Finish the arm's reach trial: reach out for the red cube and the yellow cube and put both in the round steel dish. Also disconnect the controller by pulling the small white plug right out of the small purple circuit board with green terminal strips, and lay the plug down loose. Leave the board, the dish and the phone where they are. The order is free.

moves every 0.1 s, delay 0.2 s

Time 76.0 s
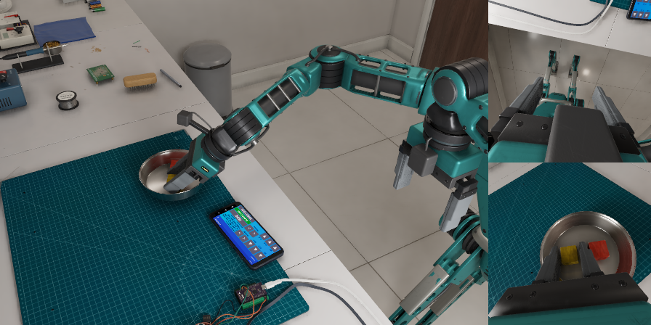C540 R460674442428569502503499600036e549634496 L571636383499600500455499589087e607603324

R501481498500499500500 L493503500499500502460e503494502
R501479496500497500500 L492504499e502495502
R501480492500493500500 L491505499499500502500e502495502
R502482486500488500500 L489506499499500503500e501496503
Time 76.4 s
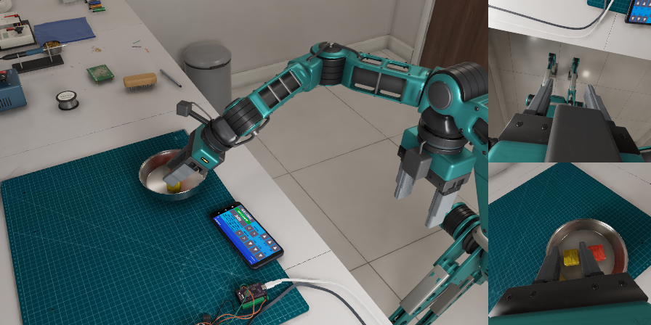C540 R461667442428569502501499600036e549632496 L568637383497600499455500589051e608601324

R503489483500485500500 L487507500499500503500e499499504
R504494482500484500500 L486508500498500503500
R505497482500484500500 L486508500498500504500
R505498481500484500500 L486507499499500504500
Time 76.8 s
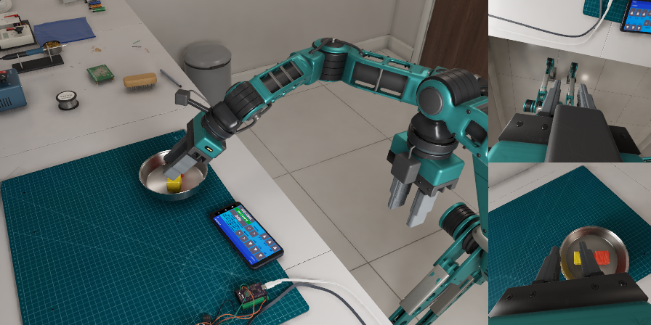C540 R462660435429569488483499598036e549631497 L563640382493600497455500589034e608600326

R505498481500484500500 L486507499499500503500
R505498482500483500500 L486508499498500503500
R505499483500483500500 L486508499498500504500
R505499483500484499500 L485508498498500504500
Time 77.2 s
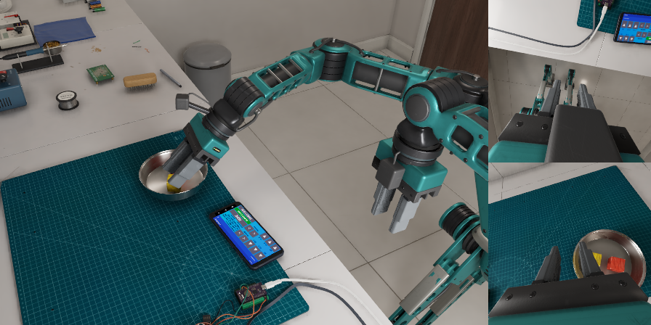C540 R464659427434570471459499591036e549631497 L557644382488599494455500589034e606601328

R506499482500484499500 L486508499499500503500
R507500484500484500500 L486508500499500503500
R507499484500483500500 L485508500498500504500
R506499484500483500500 L485508500498500504500
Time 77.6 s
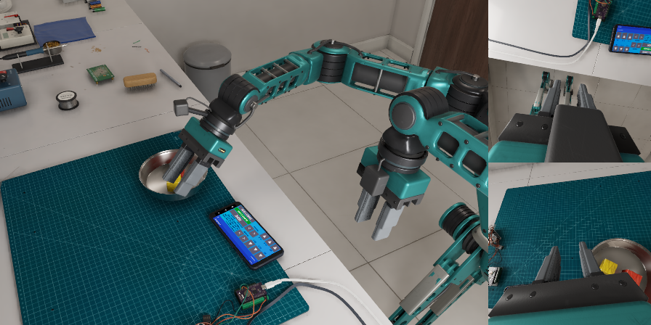C540 R467659419444570456437499578036e548632496 L551647382483598492455500589034e604603330

R507500483500484500500 L486508500498500504500
R507501483500484500500 L486507500498500503500
R508500483500484499500 L486507499499500503500
R510501484501484499500 L486507498499500504500
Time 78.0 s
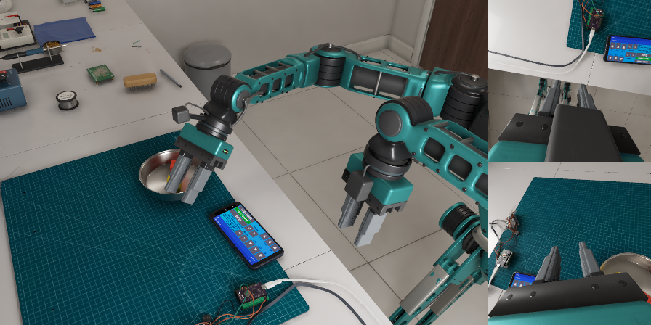C540 R470659412457570443419499559036e547633492 L544651382478597489455500589034e602605332

R511500483500483500500 L487507499498500504500
R511500483500483500500 L486507500498500503500
R512501484500484500500 L485508500499500503500e495509504
R512501484500484500500 L486508499499500504500
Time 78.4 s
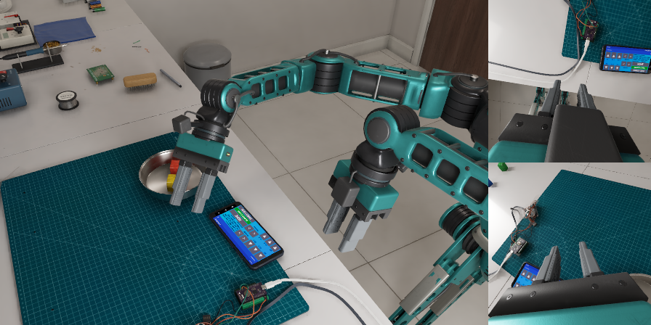C540 R474659404474571434407500537036e544635486 L538654381473595486455500589034e600606334

R513501486500484500500 L486507499498500504500
R514502487500484500500 L486506499498500503500
R514503487500484500500 L486507499498500503500
R514504487501484500500 L486507499498500504500
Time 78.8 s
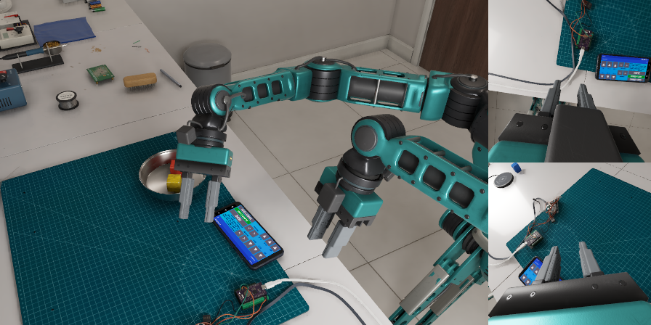C540 R480659398491571430401499512036e542636480 L531657381468593484455500589034e598609337

R515503487500484500500 L486507499499500504500
R516503488500483500500 L486508499499500503500
R516505489500483500500 L488508500499500503500
R515504489500484500500 L490506500498501503500
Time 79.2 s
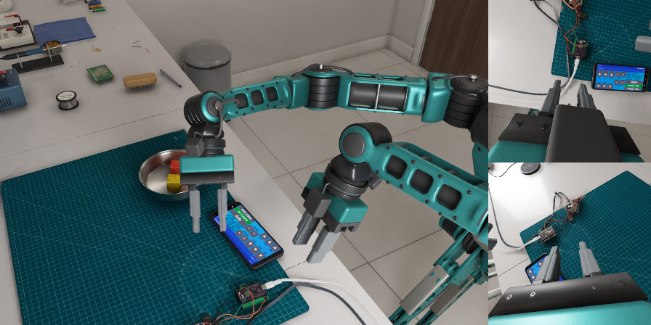C540 R487660392509571430401499487036e541637472 L525661380463591482455500589034e597612339

R515504489500484500500 L491505499498501503500
R516503490500484500500 L491504499499500502500
R514504492500486500500 L492503499500499502500
R511503494500489500500 L494502500500500502500
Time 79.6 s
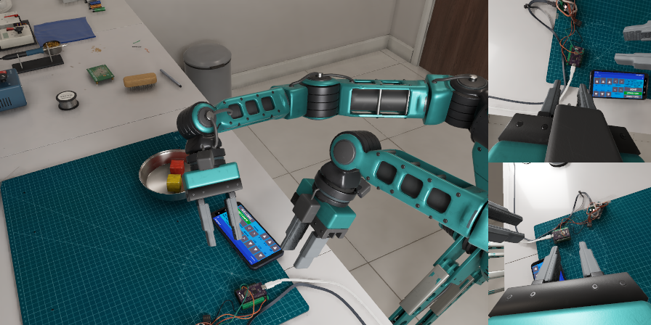C540 R494662387526571434407499462036e540637463 L520663380459589480456500590034e596613341

R508503495500492500500 L496502500
R505502496500494500500 L497501500499500501500
R503501499 L498501500
R501500500
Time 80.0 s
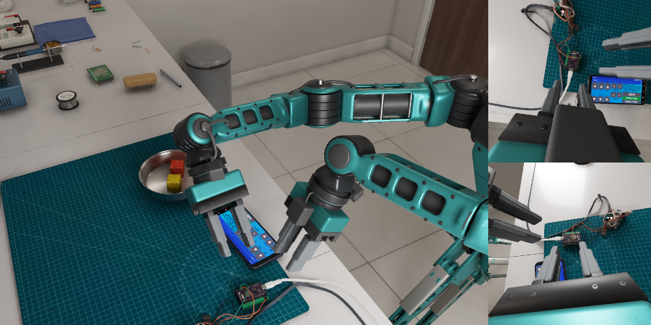C540 R499664385536571439415499448036e540637458 L518664380458588479455500590034e595614342

hold
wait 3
L500499500
L500497500
hold
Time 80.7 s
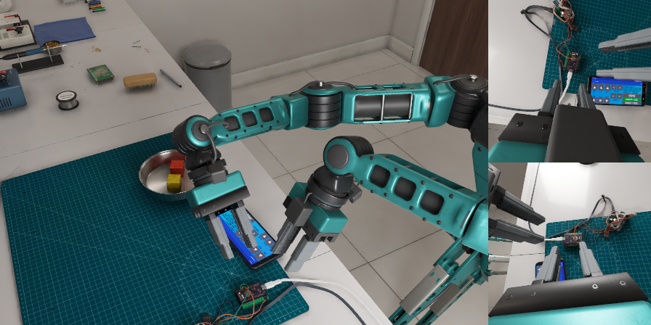C540 R499664385537571440415499447036e540637458 L518665380457588479455500589034e595614343

hold
hold
R501501499499500499464 L499501500500500500490
R502501497 L499502500
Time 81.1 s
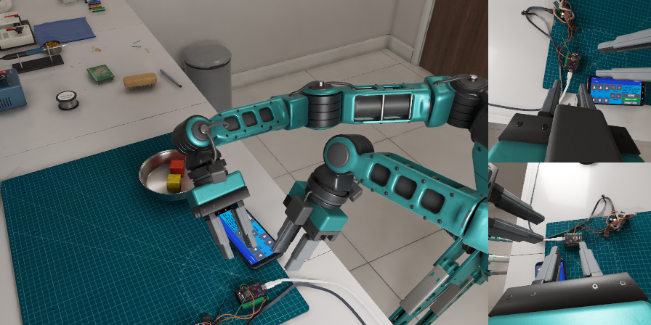C540 R499664385537571440415499447036e540637458 L518664380457588479455500589034e595614343

R503502496497500498500 L498504499
R504503495496501498500 L498505499500501500500
R503504494495501498500 L497506499
R505504493495501497500 L497507498500501501500
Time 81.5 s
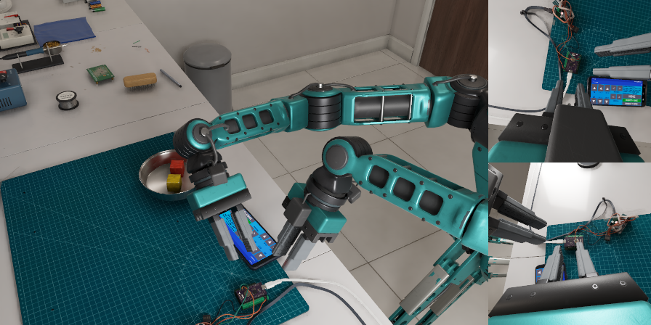C540 R500665383539567437415499447018e540639459 L517665379457588479456500590024e595615343

R505505492495501497500 L497508498
R505506493496501498500 L497507498
R505506493496501498500 L496507499
R505506494497501498500 L496507499500501501500
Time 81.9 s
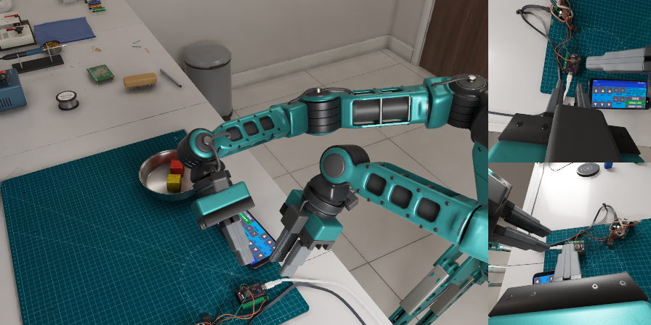C540 R502667380540561432414499449000e540643460 L516669379456588479457500590024e594617342

R505506493498500499500 L496507498
R505506493498500499500e500502501 L497507497500501500500
R504506493 L497507498
R503506495 L496506499499501501500
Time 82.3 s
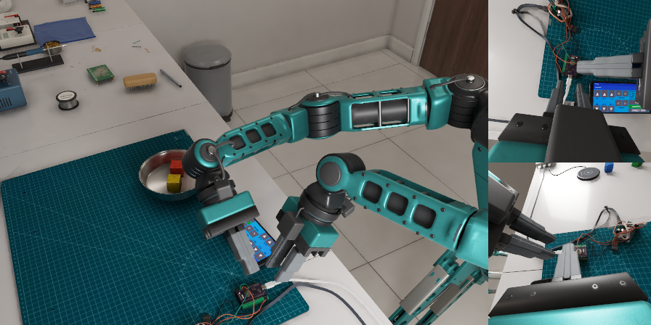C540 R505670377541557429414499449000e540645461 L514672378456587480458499591024e594619342

R504507494 L496505499
R503506495 L497505498
R502504496 L498504499
R501503498 L499503500
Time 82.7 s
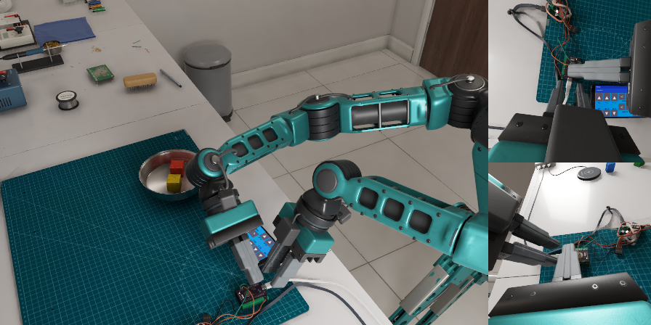C540 R506672374541557429414499449000e540647460 L512674377455587480459500591024e594620343

R501502499
hold
hold
hold
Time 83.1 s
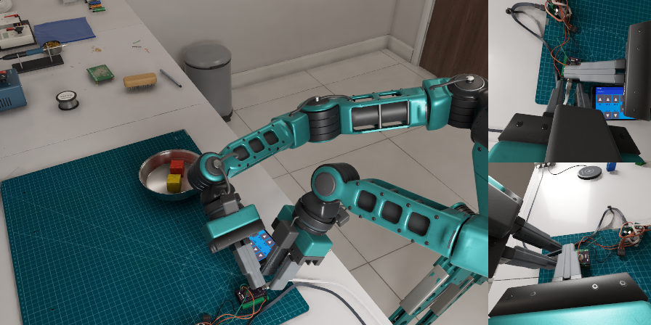C540 R507673373541557429414499449000e540647460 L512675377455587480459500591024e593621343

hold
R500501500
hold
R500501500
R500501500
hold
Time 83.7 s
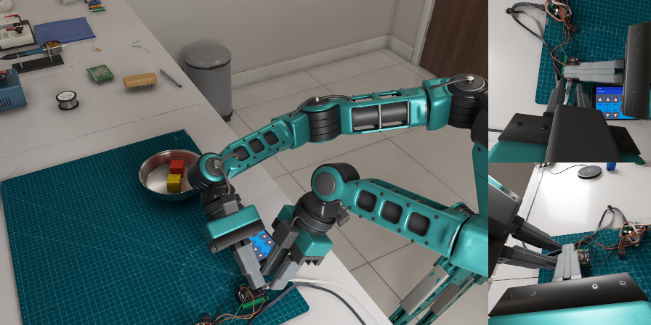C540 R507674374541557429414499449000e540647460 L512675377455587480459500591024e593621343

R500501500
R500501500
hold
R500501500
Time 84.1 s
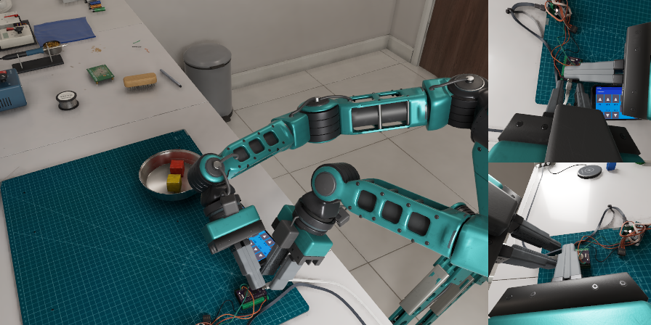C540 R507674374541557429414499449000e541647460 L512675377455587480459500591024e593621343

hold
R499501500
hold
R500501500
hold
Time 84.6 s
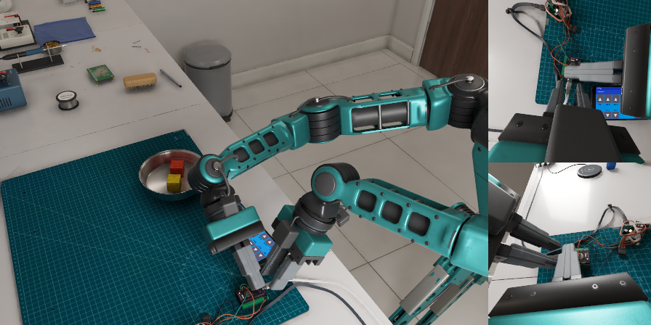C540 R506675374541557429414499449000e541647460 L512675377455587480459500591024e593621343

R500502500
hold
R500500500
R500501500
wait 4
R500503500
hold
R500504500
hold
R501505500
hold
R500505500
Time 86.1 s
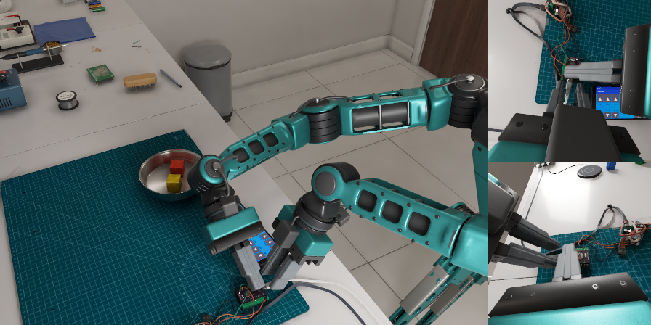C540 R507675373541556428414498449000e541648460 L512675377455587480459500591024e593621343

hold
hold
L499502500
L499504500
L500505499
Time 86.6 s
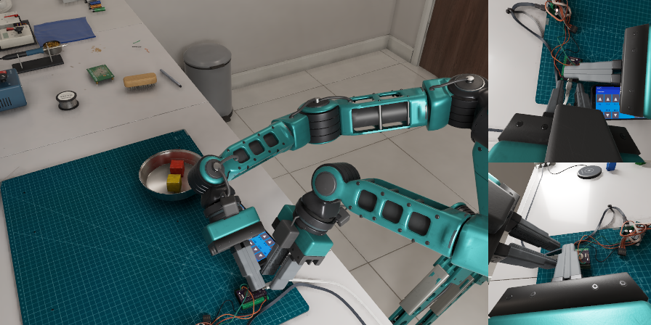C540 R507675373541556428414498449000e541648460 L512675377455587480459500591024e593621343

R500506499 L500505499
L499505499
L500505500
L500504500
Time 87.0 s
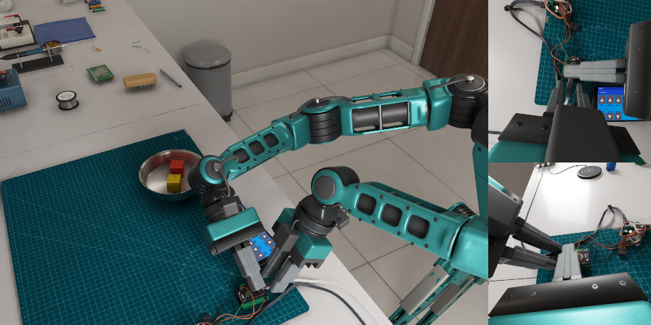C540 R507675373541556428414498449000e541648460 L512677377455587480459500591024e593622343

R500507500 L500504500
hold
L499502499
hold
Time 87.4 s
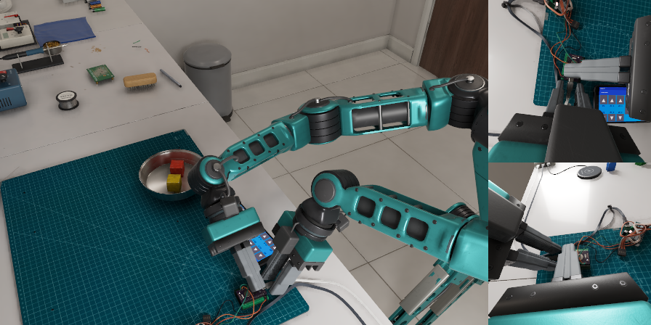C540 R507675373541556428414498449000e541648460 L512679377455587480459500591024e593622342

hold
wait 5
R501508500 L499501500500501500476
hold
L500501500
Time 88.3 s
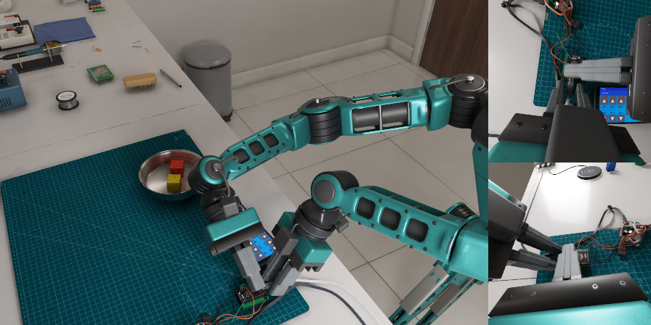C540 R507675373541556428414498449000e541648460 L512679377454587480459500591021e593623342

hold
hold
L500501500500499500500
hold
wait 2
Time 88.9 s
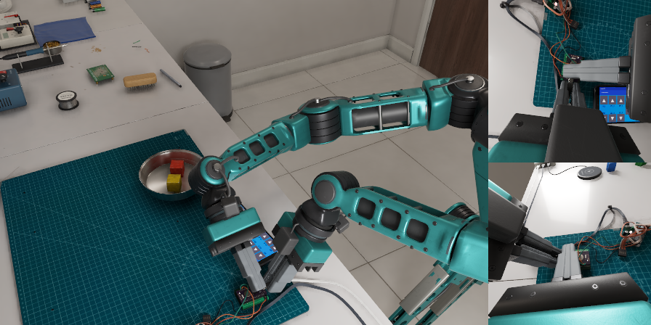C540 R507675373541556428414498449000e541648460 L512679377454587480459500591010e593623342

hold
R500509500
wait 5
L501501500
hold
L502501500
L503501501
hold
L500500500
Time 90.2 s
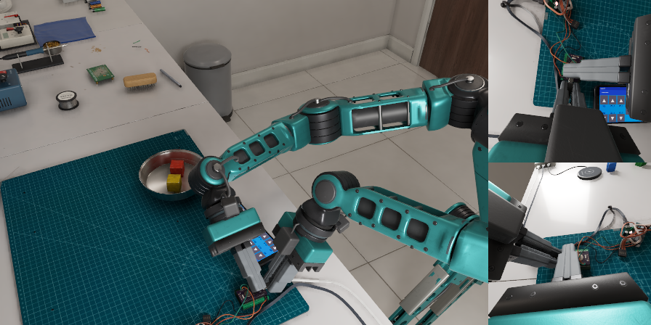C540 R507675373541556428414498449000e541648460 L513679377454586480459500591010e593622342

L501500500
L501501501
L501501501
hold
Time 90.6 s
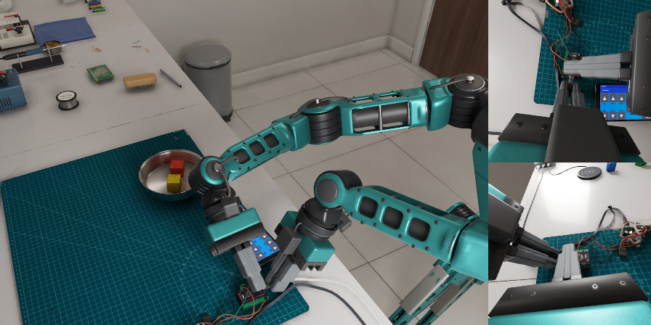C540 R507675373541556428414498449000e541648460 L514679377454587480459500591010e593622342

L500501500
L501501500
L501501501
L501501501
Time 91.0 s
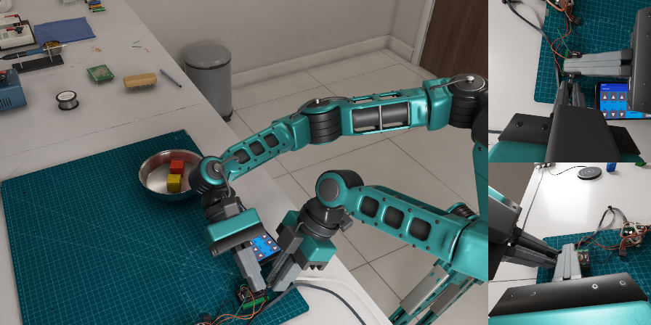C540 R507675373541556428414498449000e541648460 L514679378454587480459500591010e594622341

L502501501
hold
L501501501
L501501501
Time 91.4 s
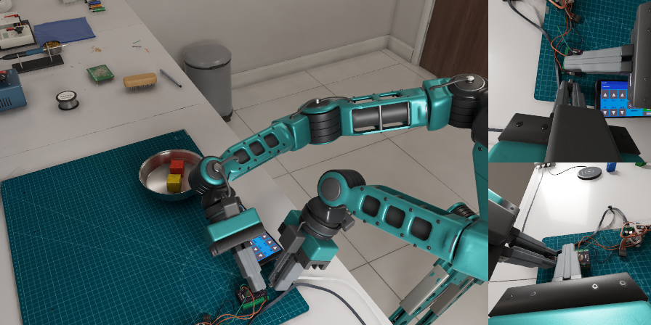C540 R507675373541556428414498449000e541648460 L515679378454586480459500591010e594622341

L501501501
L501500500
L501500500
hold
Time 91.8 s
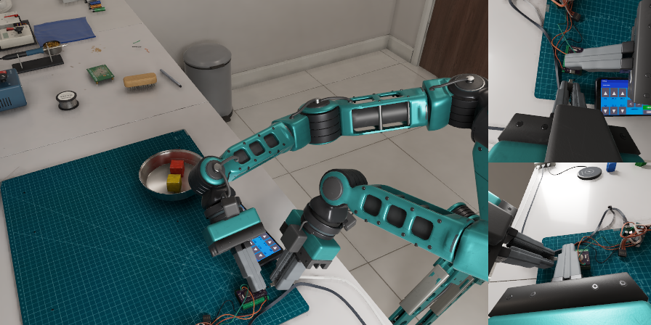C540 R507675373541556428414498449000e541648460 L516679379454587480459500591010e594621341

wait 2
R500507501
R499506502
R499504502
R499501502
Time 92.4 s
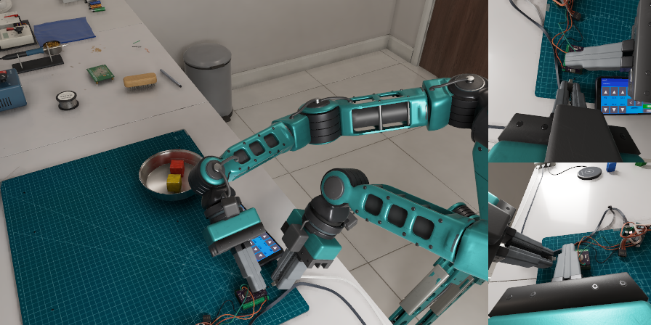C540 R507675373541556428414498449000e541648460 L516679379454587480459500591010e594621341

R499498502
R499495502
R498490503 L500500501500501500500
R497488505 L500501501501502499500
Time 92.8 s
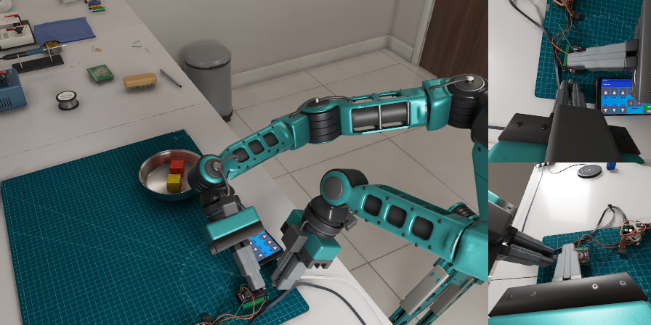C540 R506674374541557429414499449000e540647460 L516679379454587480459500591010e594621341

R496486507 L500501502501503498500
R496484510501501500500 L500500502501504497500
R495483512501502500500 L499500503501505497500
R495484513500502500500 L499501503501505497500
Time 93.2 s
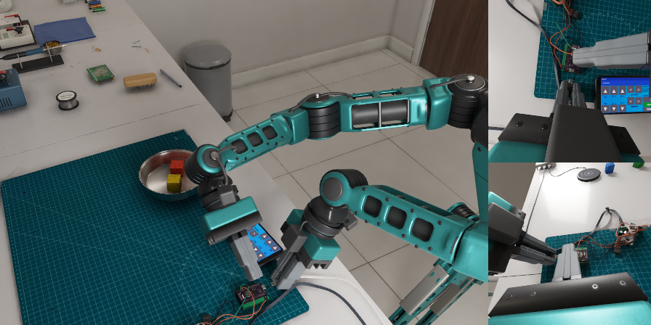C540 R505668376541557429414499450000e540644462 L516679379455588482462500593010e594622340

R494485514500503500500 L500502504501506496500
R493487515501504500500 L500501504501506496500
R493489515501504500500 L500500504501505496500
R493490514501504501500 L500500504501505496500
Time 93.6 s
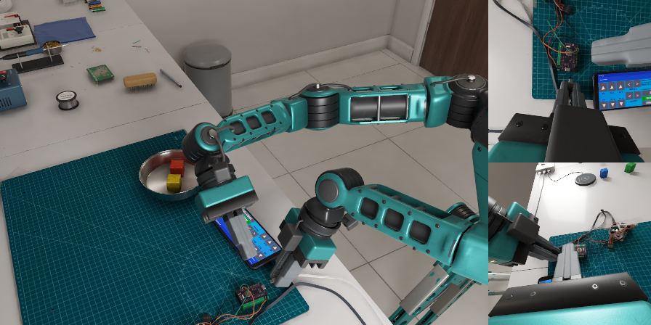C540 R502661383537558428411499453000e540641467 L516679381459590487470500595010e593623341

R492490516501505501500 L500501504501506496500
R493491517501505500500 L500501503501506496500
R492492517501506500500 L500501504501506496500
R492493517502506500500 L500501504501506496500
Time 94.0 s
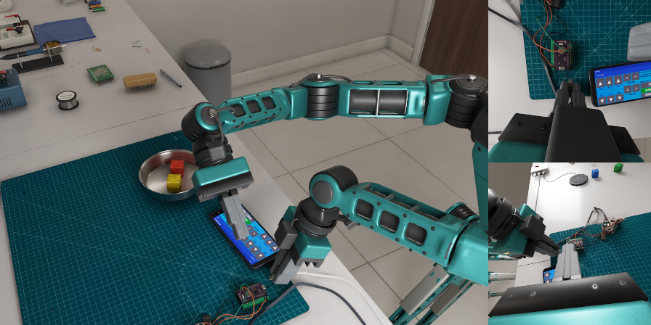C540 R499657390532559426408499460000e541639473 L516680382464593492479500598010e593624342

R493495516502505500500 L499500503501505497500
R495497513501504501500 L499500502501504498500
R496499510500503501500 L500500502500503498500
R497499507500502500500
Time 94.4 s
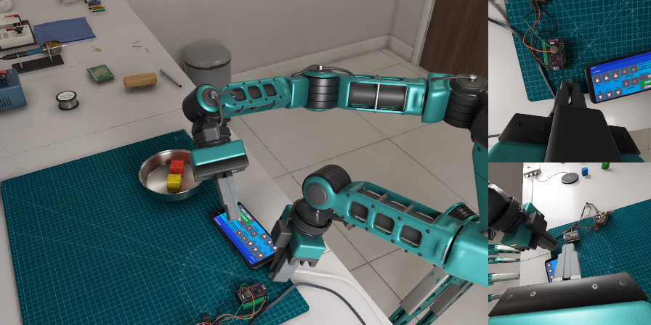C540 R496654397525561425405500468000e542638478 L515680384469595497487499599010e592625344

L500500500500501499500
hold
hold
hold
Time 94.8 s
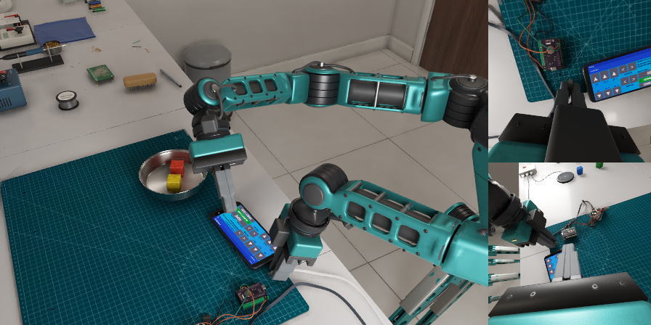C540 R495654399523561424405499470000e542638480 L515680384470595497489499599010e592626345

L500501500
hold
hold
L500501501
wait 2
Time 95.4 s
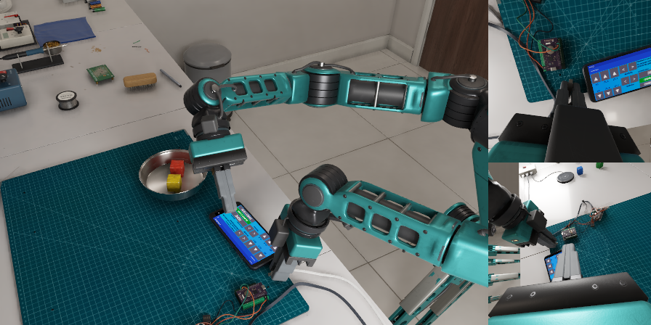C540 R495654399523561424405499470000e542638480 L515680384470595497489499599010e592626345

L500501500
hold
L500501500
L500501499
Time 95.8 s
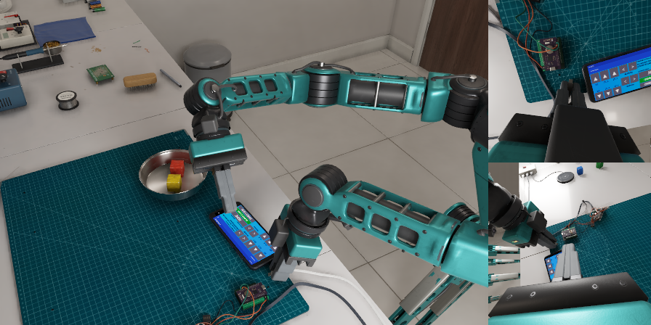C540 R495654399523561425405499470000e542638480 L515681385470595497489499599010e592626345

hold
L500501500
hold
L499502500
hold
L500501500
hold
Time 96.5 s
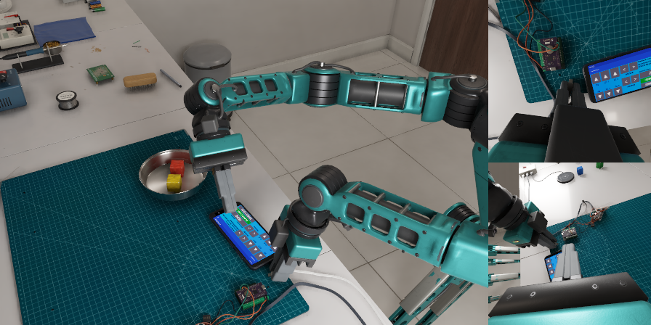C540 R495654399523561424405499470000e542638480 L515681384471596497489499599010e592626345

hold
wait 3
L500502500500500500514
L500502500500500500509
hold
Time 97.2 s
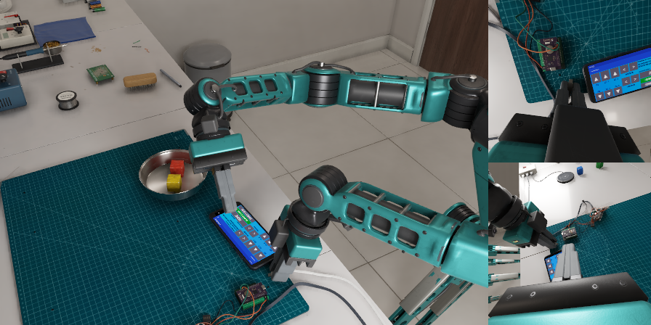C540 R495654399523561424405499470000e542638480 L515681384470595497489499599010e592626345

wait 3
L500502497
hold
L500500498
L500498498
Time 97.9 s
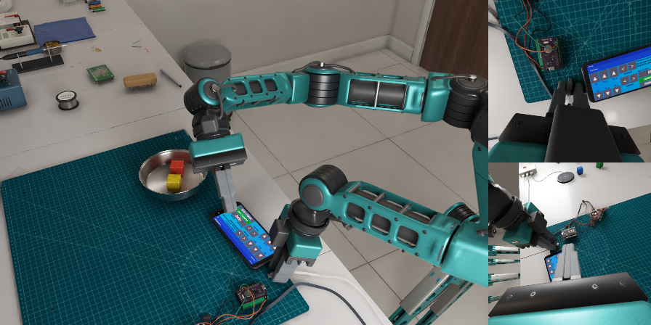C540 R495654399523561424405499470000e542638480 L515681385470595498490499599018e592626345

L500494499
L500491500
L499488500
L499487501
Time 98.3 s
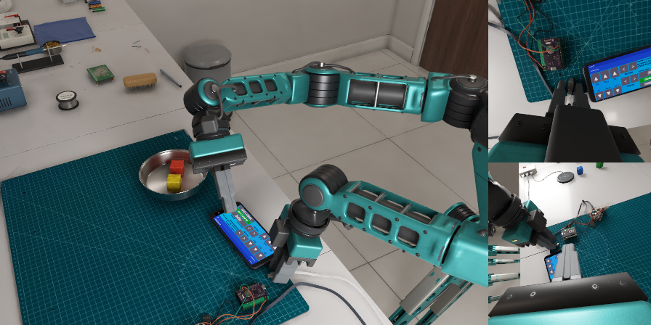C540 R495654399523561425405499470000e542638480 L515679384470595497489499599019e592625345

L500487501
L501488500
L501492500
hold
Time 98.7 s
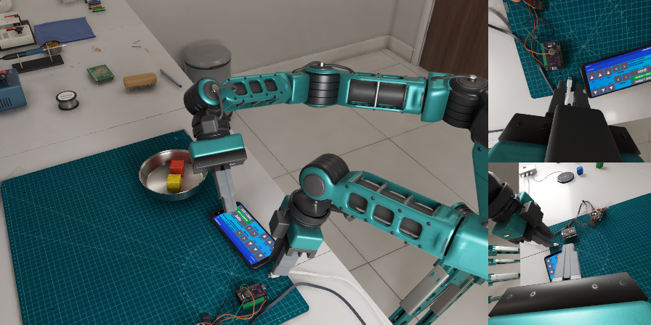C540 R495654399523561424405499470000e542638480 L515673384470595497489499599019e593622346

hold
hold
R501500502500501500540 L503497498500499500540
R501499505501502500540 L507493496500499500540
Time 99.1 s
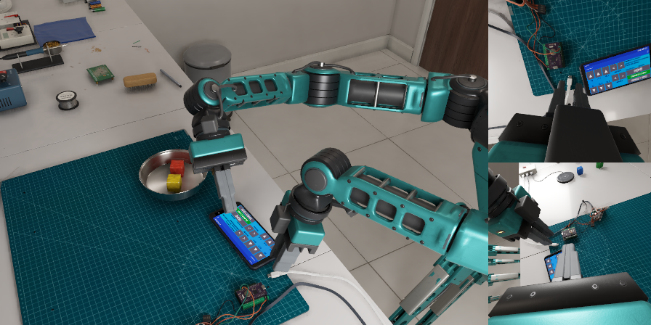C540 R495654399523561425405499470000e542638480 L515672384470595497489499599019e593622345

R502495508501503500540 L510489495500499499540
R502492510501504500540 L514487494501499498540
R503490512502505500540 L518485492501499499540
R503488514502506500540 L521483489500498499540
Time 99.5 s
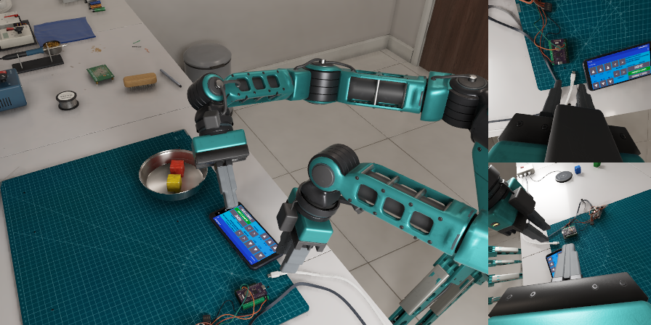C540 R495652402520562424403500475004e543637484 L520668382472596497488499599039e594619341

R503487516502506500540 L522481489500498498540
R503487516502506501540 L522481490500498498537
R504487515503506501540 L522480489500498498500
R504486515502507500540 L523479489500499498500
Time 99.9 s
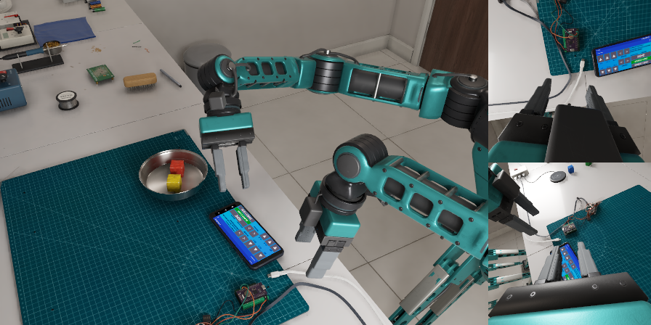C540 R497646409512565425401499484040e546635492 L530659378473596497485499599075e599613332

R503487514502507500540 L522480489500499498500
R502488515502506500536 L522480489500498498500
R503488515502506500500 L522480488500498497500
R503488515503506500500 L521480488500498498500
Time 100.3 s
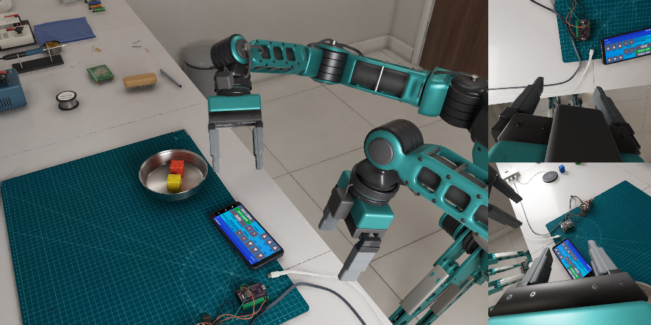C540 R498640416504568426400500494076e550632498 L540650373476597496482499598094e605608324

R503489513502505500500 L519484490500498498500
R503491510501504500500 L517486492
R502494508501503500500 L512490494500499499500
R502495505501502500500 L508493496
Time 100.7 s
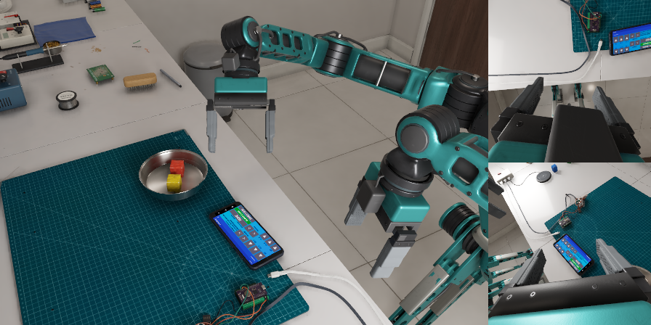C540 R499636422498570428400499502094e552631502 L548643368478597496480500598094e610604319

L504497498
hold
L500500500
hold
